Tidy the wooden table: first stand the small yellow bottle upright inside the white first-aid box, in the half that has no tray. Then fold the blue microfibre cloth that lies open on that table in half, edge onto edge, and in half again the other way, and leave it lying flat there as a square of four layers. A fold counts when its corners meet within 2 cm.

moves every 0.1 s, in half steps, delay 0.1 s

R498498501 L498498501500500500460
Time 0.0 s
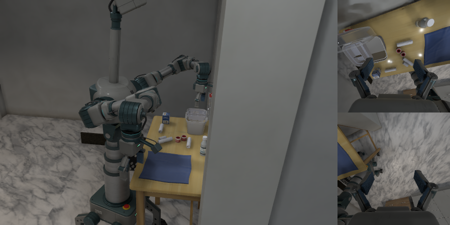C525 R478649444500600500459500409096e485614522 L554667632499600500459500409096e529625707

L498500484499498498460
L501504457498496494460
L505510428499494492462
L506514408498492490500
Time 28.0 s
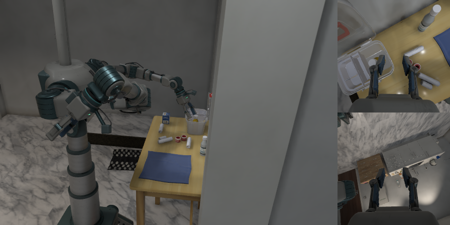C525 R425603429428568488485468406046e477606502 L544690640547584474440508420046e445637690

R424446566511526530500 L485510414517534511500
R435446573510528528500 L486506416517532511500
R446450578512530526500 L486510416517532511500
R458452584513532523500 L487510419517532511500
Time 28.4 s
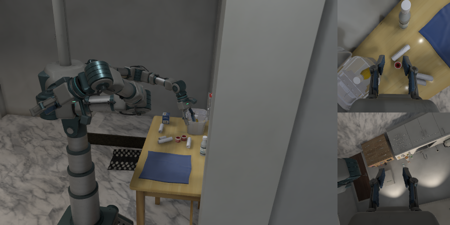C525 R410593444415552508474471408046e477609501 L541693622534591475422512439046e455640683

R468454591513534519500e501512504 L487510418517532511500e532510465
R482458596513536517500e500510511 L487508418517532511500e554506439
R493462601512538515500e500514513 L486508416518532513500e555506430
R505470600510538511500e502532499 L488510415517532511500e552504427
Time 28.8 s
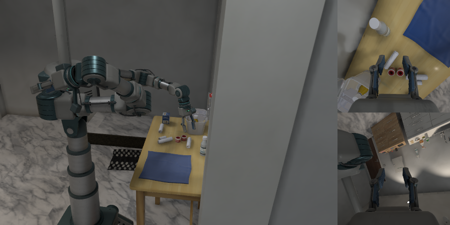C525 R405583465414539533455474414046e477610503 L538695604521596480408512462046e466642671

R519478602509540507500e501554480 L488512417516534509500
R532488603508540504500e499564475 L489516425517534511500
R541496600506540500500e497564474 L495524434517532511500
R553506598503540497500e493568469 L505542449516532509500
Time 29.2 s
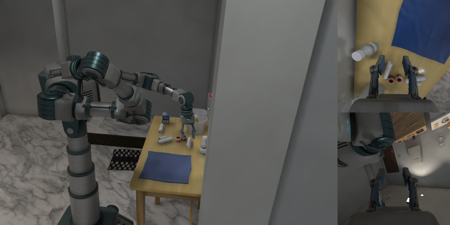C525 R411580487425534557435476428046e477619501 L536699587509599488401507488046e477643656

R562518592498540494500e488574457 L513558467516530509500
R569530583495538493500e482580447 L515558484514526508500
R573540575493536492500e477578443 L513546495510518505500
R576548566490532489500e471572440 L507526502504510500500
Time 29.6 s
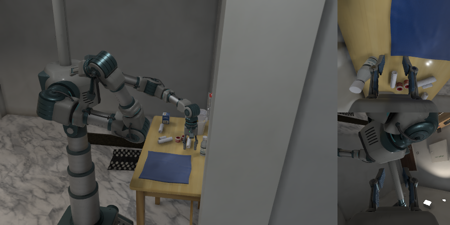C525 R425585506444538574417478449046e475634493 L539711581500600499400500509046e482645639

R575556558489530487500e466568436
R576566551486528486500e456564422
R577572540482524487500e452556417
R575580530481520488500e449546421
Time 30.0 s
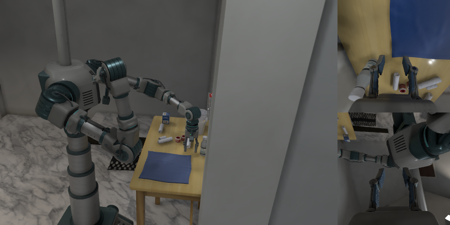C525 R442598518463550578407481468046e468648479 L540714581500600500401500512046e482646637

R572584522481518488500e450542433
R568586517479516489500e452532441
R566588512477514489500e453518436
R562592505478512491500e448508430
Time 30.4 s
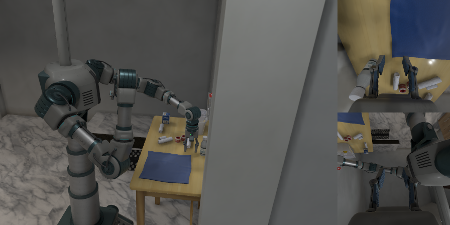C525 R458617523475563573403484481046e458657465 L540714581501600500401501512046e482646637

R559596499478510491500e450498429
R557598498478506493500e456486433
R554598497477504496500e464476443
R552596498478504498500e474470454
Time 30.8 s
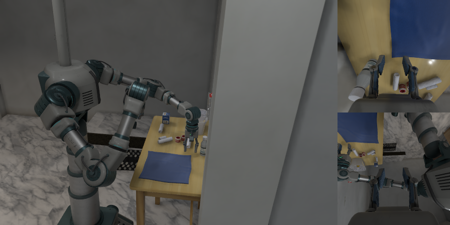C525 R471638524481576563402486487046e448657451 L540714581501600500401501512046e482646637

R552596498480504497500e482474464
R551598500482504498500e497494491
R552598502481504501500
R551598507482502502500
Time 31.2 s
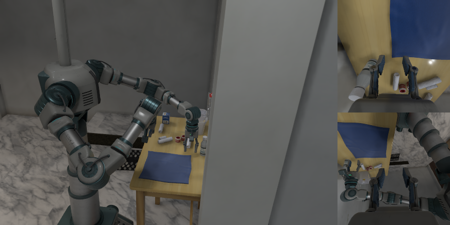C525 R482660523482584551402484491046e444652444 L540714581501600500401501512046e482646637

R551596511482502502500
R550596515482504502500
R552594519481504501500
R555592522480504499500
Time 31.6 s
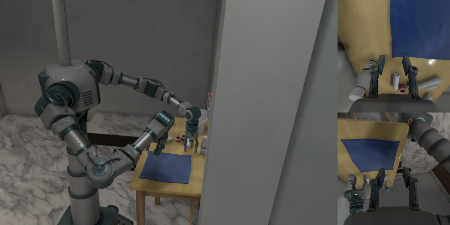C525 R494681526480589541402480495046e448657452 L540714581501600500401501512046e482646637

R560590525480504499500
R565584525479506495500
R570580523476508492500
R579570518472508489500
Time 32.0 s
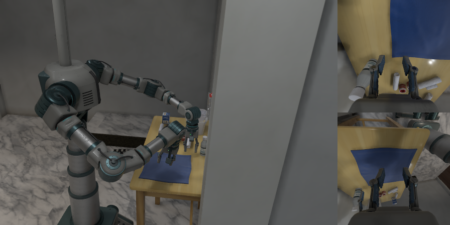C525 R508701531481594528402480501046e455659464 L540714581501600500401501512046e482646637

R586560513470508483500
R585540505472508481500
R577524499475508479500
R560508495480506480500
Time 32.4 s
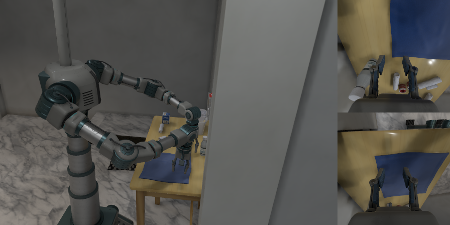C525 R528713533493600507401492510046e466655483 L540714581501600500401501512046e482646637

R542500493486504484500 L497496499
R521496494492502490500
R505498496
hold
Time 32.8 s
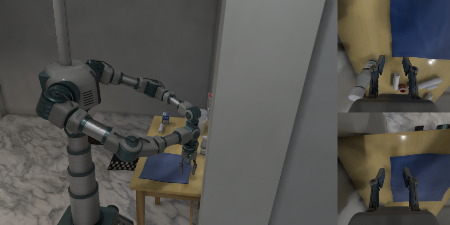C525 R534714532500600500401500512046e468653487 L540714581501600499401501512046e482646637

R497496499
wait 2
R495496498
R495494498
hold
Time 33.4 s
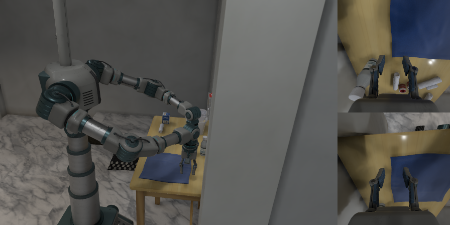C525 R534714532500600500401500512046e468653487 L540714581501600499401501512046e482646637

hold
hold
R501516497500500500483 L499516498500500500483
R504536499 L500534496
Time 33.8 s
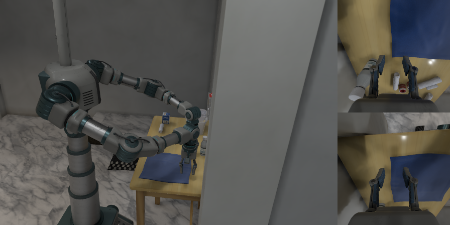C525 R534715532500600500401500512044e468653487 L540715581501600499401501512044e482647636

R504542499500502500500 L500540496
R502536499 L501534497
R497530499 L497530499
R497522499 L497522497
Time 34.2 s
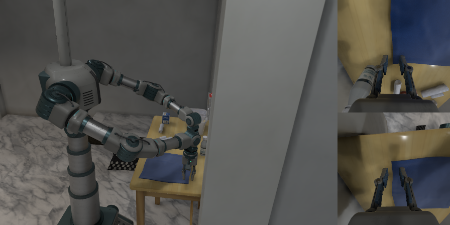C525 R535724532499600500401499513029e467655491 L541724581500600499401500512029e482650633

R497510499 L497510499
hold
hold
hold
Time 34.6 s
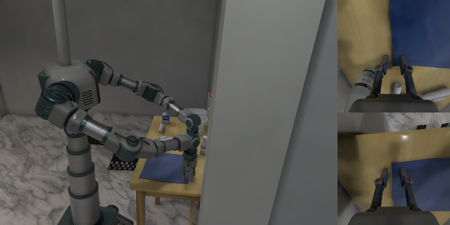C525 R535725532500600500401500513029e467656492 L541725580500600499401500512029e482651632

R497502499500500500471 L497504499500500500471
hold
hold
hold
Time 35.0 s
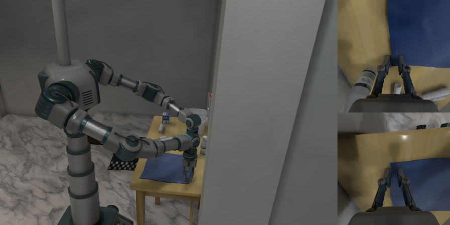C525 R535725532499600500401500513009e467656492 L541725580500600499401500512012e482651632

hold
L498504501
hold
hold
R489478500500500496500 L485480501500500496500
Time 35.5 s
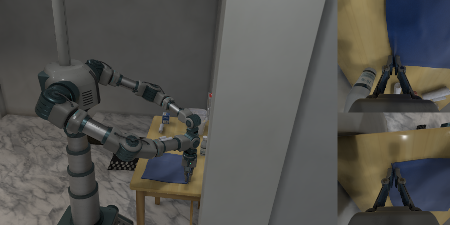C525 R535725532500600500401500513003e467656492 L541725580500600499401500512003e481651632

R475454501499500492500e488508457 L474456503500500494500
R458432503498500488500 L458432507498500490500
R443422506499500485500 L441420507497500486500
R429428509498500482500 L426426508498500482500
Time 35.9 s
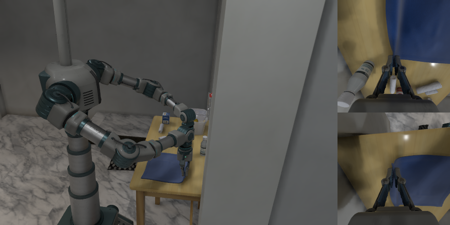C525 R529715533507600499401507513003e465657483 L535715581507600499401507512003e480649641

R421440510497500480500 L418440509496500478500
R416458510496500478500 L412456511496500478500e468488569
R412472511496500478500 L409470512498500477500
R411490512495500476500 L404488512497500475500
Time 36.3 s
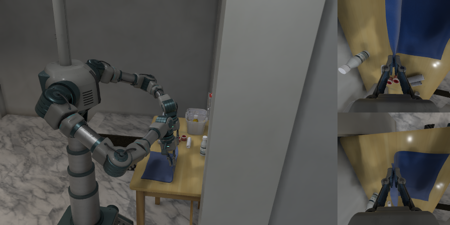C525 R512704536524597497404524512003e460658470 L517704584524597496404524512003e474645659

R412506511495500476500 L407506513497500475500
R417520512496500478500e480518486 L412520511496500478500
R424530509495500481500e492502490 L421530510498500482500
R437534508496500484500e505490496 L433536508498500484500
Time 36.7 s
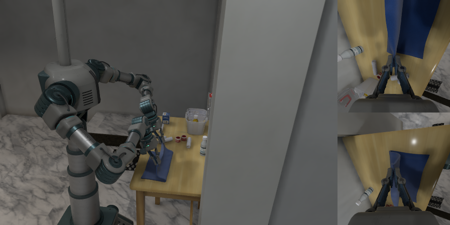C525 R494706539540591494409541511003e454662465 L498706587540591493409541511003e465649669

R447538507500500487500e509488501 L444538506500500487500
R457540505499500492500e501502504 L455540504498500490500
R465540502500500494500e500506506 L463538503500500494500
R469538503e503502508 L467538504500502496500
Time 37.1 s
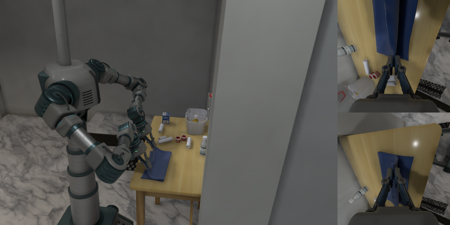C525 R483716540548587492413549511003e455662465 L486716589548587493413549510003e457656672

R477530502499500498500e501504508 L473532502500502496500
R487516500499500498500e498506505 L485518501499500496500
R493506498e498504501
L497498499
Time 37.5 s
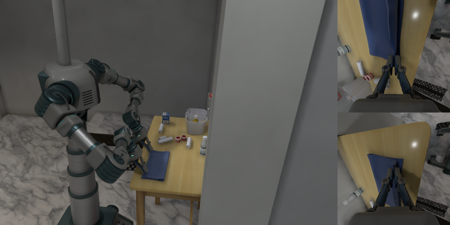C525 R480721541549587492414550510003e455663467 L482721590550586492414550510003e455659672

hold
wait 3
R499498498 L500498500
hold
hold
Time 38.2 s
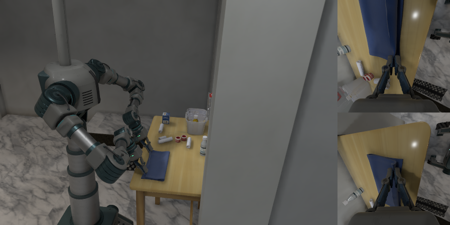C525 R480721541549587492414550510003e455663466 L483721590550586492414550510003e455659672

hold
R499496498500500500525 L497496499500500500525
hold
hold
R497498499
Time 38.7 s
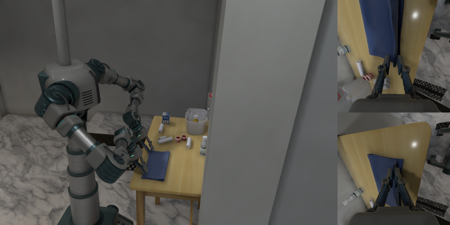C525 R480721541549587492414549510003e455663466 L483721590549587492414550510026e455659673

hold
hold
hold
hold
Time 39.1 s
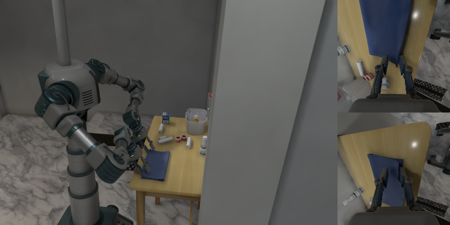C525 R480721541549587492414550510028e455663466 L483721590549587492414550510028e455659673

R490488495e508486497 L490488495500496500500
R473470491e517470494 L477472489499492503500
R470454471502500506500e510460471 L479466478497484503500
R482446439502500512500 L494470460496474506500
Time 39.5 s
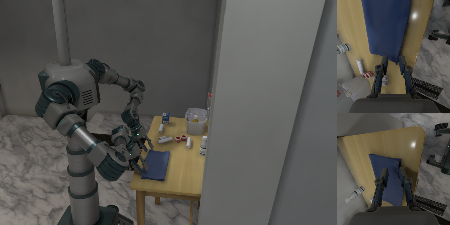C525 R476716538548587493413548511028e456657464 L480717588549587494413549504028e456660670

R490444416502500516500 L506476447495466508500
R494444408502502518500 L511478443495462508500
R495444410502502518500 L510478447495464508500
R493442411502500518500 L508478448493464509500
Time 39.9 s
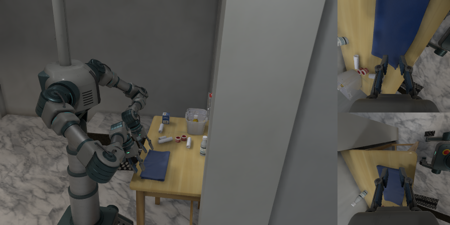C525 R474705522538592494408539512028e451648449 L481713578544590501412543482028e461666659

R493442411502500518500 L511478449493464509500
R493444411502502516500 L511478449495464508500e522516426
R493444413502500516500 L511478449495464508500e527502428
R494444415502500518500 L511478449493464509500e533486434
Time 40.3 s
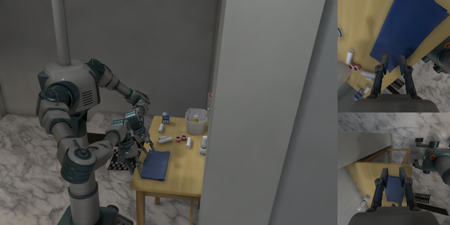C525 R473694503527596496404527512028e437634431 L484709566536593508417536457028e465671643

R494448426502500516500 L511478449493464509500e539474439
R496458442500500513500 L509478450492464507500e538468441
R498472465 L509478450492464507500e534466443
R500486487500500504500 L512478451493466509500e533462445
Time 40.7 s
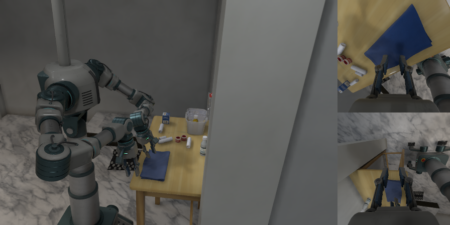C525 R472684488517599498402517512028e423625422 L486705555527596513431528434028e473666629

R497496499 L510480452493466509500e530460448
L510482452493464509500e526460450
L508488452491464510500e521460454
L506496453491466510500e518462457
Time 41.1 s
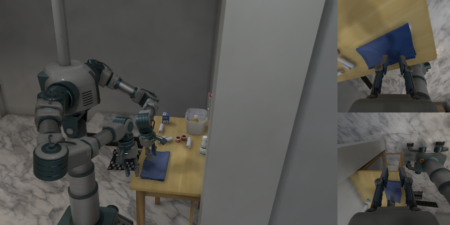C525 R472684487515599498402515512028e421624422 L489701544516598514449521416028e479658617

L503514456492466507500e511472462
L501536461492466507500e498498465
L497548469492468507500
L494550479494476507500
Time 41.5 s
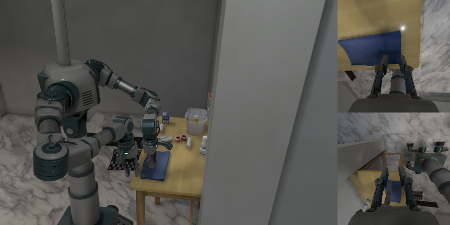C525 R472683487515599498402515512028e421624422 L490707534506599513472514405028e481653608

L494536489495484504500
L497514497
hold
hold
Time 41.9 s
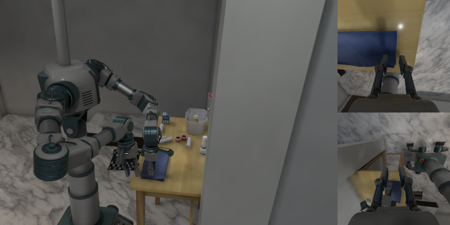C525 R472684487515599498402515512028e422624422 L489713531502599511482511402028e478658606

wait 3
R498498505 L498498505
L498498507
hold
R499496503
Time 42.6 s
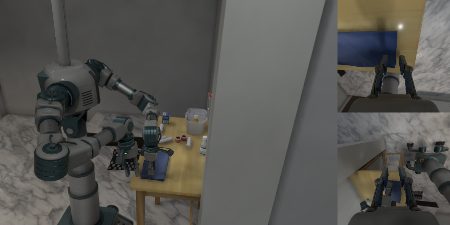C525 R472684488515599498402515512028e422624422 L489713532502599511481511402028e478658606

hold
L496500501500500500506
L494516502500496500500
L493532505500494500500
L493538505500494500500
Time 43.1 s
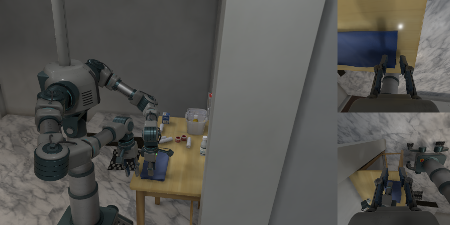C525 R472684488515599498402515512028e422624422 L489715532502599511483511402034e478659606

L495538504499496498500
L497532503499498498500
L497522503
L496510501
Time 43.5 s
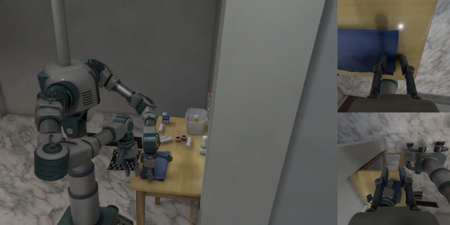C525 R472684488515599498402515512028e422624422 L488723532502599511486511402034e476662606

hold
hold
L499502503498500501466
hold
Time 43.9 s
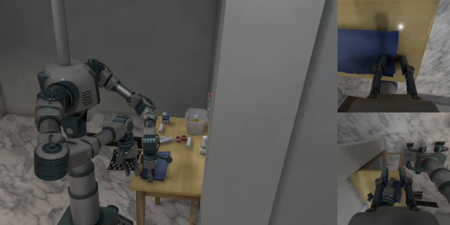C525 R472684488515599498402515512028e422624422 L488725532502599511486511402034e475663606

L497502503500500500500
hold
hold
hold
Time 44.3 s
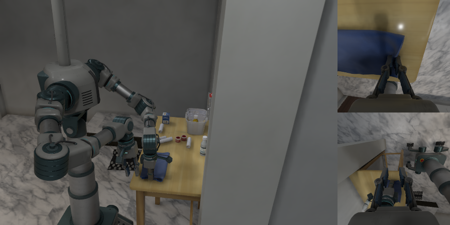C525 R472684488515599498402515512028e422624422 L488724532502599511486511402005e475663606

hold
hold
L499480515492500501500
L500454530484500502500e515488558
L505434547475502503500
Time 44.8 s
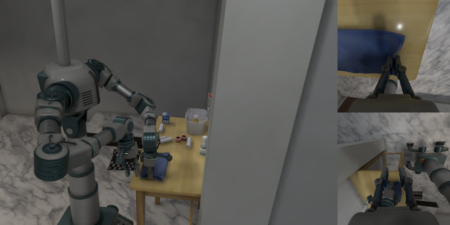C525 R472684487515599498402515512028e422624422 L488722534502600507486507401004e476663608

L504424558470502505500
L507432564465502504500
L505448566463502505500
L505460564463504505500
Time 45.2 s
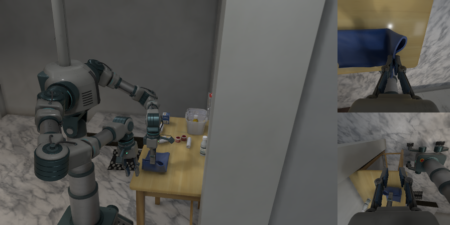C525 R472684488515599498402515512028e422624422 L490708546500599484485484402004e477660631

L507468564463504503500
L507478564463502503500
L505486566461502504500
L503496567462504506500
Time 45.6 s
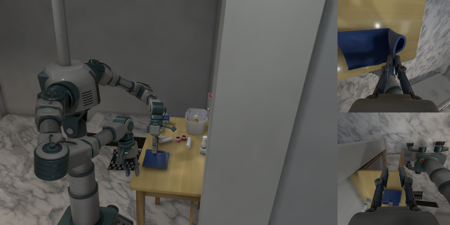C525 R472684488515599498402515512028e422624422 L491702559496591458484458411004e468660655

L503506567462504506500
L506516568463502503500
L508522567465502502500
L507530564467502502500
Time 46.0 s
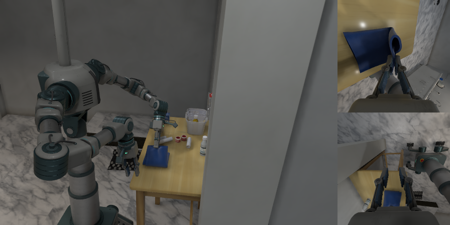C525 R472684488515599498402515512028e421624422 L493705574492576435484435426004e453659674

L505536560471502502500
L504542550477502502500
L501542538484502502500
L500540528489500500500
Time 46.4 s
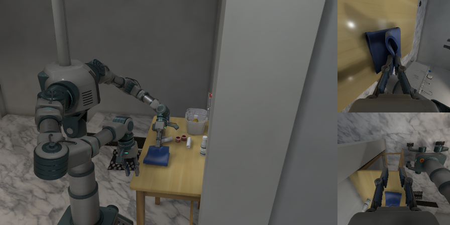C525 R472683488515599498402515512028e422624422 L495713586490561422485421440004e443660681

L500534523494500500500
L499520513496500500500
hold
hold
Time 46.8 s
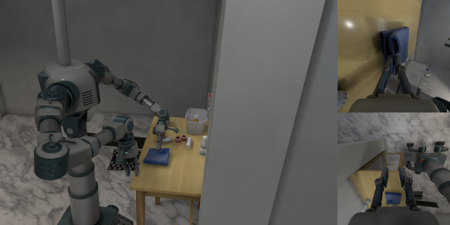C525 R472683488515599498402515512028e422624422 L495720590490558419485419444004e439664680

hold
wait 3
L499498498
hold
L497496499
